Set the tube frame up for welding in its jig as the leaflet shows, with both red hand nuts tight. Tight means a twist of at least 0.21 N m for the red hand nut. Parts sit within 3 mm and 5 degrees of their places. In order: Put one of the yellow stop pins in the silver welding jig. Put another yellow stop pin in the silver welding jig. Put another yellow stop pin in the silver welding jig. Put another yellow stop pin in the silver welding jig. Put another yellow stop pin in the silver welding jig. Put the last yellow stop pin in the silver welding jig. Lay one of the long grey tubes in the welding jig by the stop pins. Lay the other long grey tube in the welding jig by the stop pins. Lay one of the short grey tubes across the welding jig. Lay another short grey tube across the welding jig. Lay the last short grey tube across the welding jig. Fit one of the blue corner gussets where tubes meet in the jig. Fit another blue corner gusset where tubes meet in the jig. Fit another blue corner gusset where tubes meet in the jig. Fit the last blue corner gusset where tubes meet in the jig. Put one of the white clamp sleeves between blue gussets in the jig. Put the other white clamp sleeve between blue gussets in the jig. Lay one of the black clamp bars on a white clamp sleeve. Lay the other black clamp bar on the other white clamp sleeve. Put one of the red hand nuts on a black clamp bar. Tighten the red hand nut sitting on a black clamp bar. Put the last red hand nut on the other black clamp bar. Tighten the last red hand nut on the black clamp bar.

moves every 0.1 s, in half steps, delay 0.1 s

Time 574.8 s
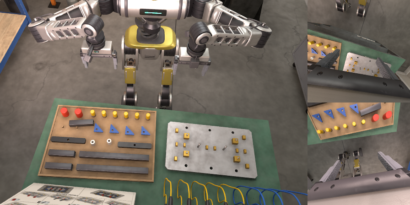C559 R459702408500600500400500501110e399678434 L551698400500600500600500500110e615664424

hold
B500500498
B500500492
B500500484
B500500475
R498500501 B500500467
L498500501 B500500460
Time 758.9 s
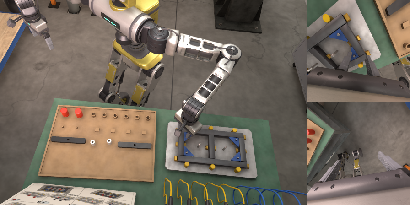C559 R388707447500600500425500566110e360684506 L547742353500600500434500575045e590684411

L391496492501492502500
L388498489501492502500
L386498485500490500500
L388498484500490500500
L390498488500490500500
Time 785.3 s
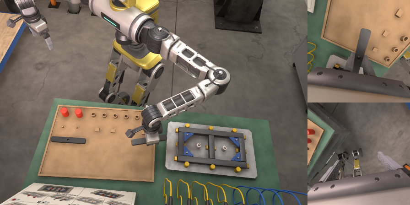C559 R388708447500600500425500566110e360684506 L514739341500600500478500597024e574682381

L585496499500462500500
L588498500500462500500
L588498500499462498500
L584494499499464498500
L584492499500464500500e517510541
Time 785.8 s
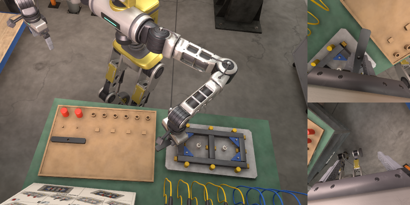C559 R388707447500600500425500566110e360684506 L537739341500600500445500583024e584685395

L587492496500462500500e514516538
L589496496500462500500
L587500498500462500500
L584498499500462500500
L582494500499464498500
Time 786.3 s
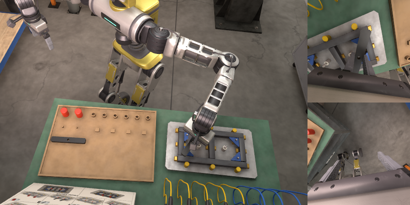C559 R388707447500600500425500566110e360684506 L562738340499600500417499556024e589688408

L584494499499464498500
L588496500500462500500e503508518
L594498498500464500500
L596502498500466500500
L575506498499468498500
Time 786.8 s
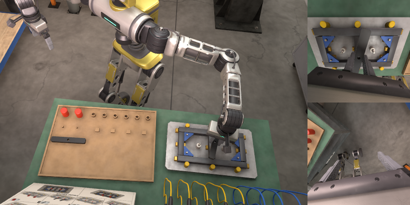C559 R388707447500600500425500566110e360684506 L583737339499600500404499528024e590689411

L549512497499472498500
L525516499499484498500
L510516499
L502514499e499510496
L500510500500500500500
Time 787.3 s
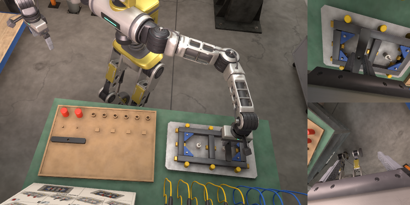C559 R388707447500600500425500566110e360684506 L596742339500600500400500509024e589689411

L500506500
hold
hold
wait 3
L499500503
L499504503
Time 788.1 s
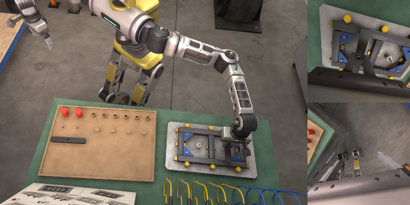C559 R388707447500600500425500566110e360684506 L596743339500600500400500509024e589690411

L501506502
L500506500
L500508500
L499508498
L500508500
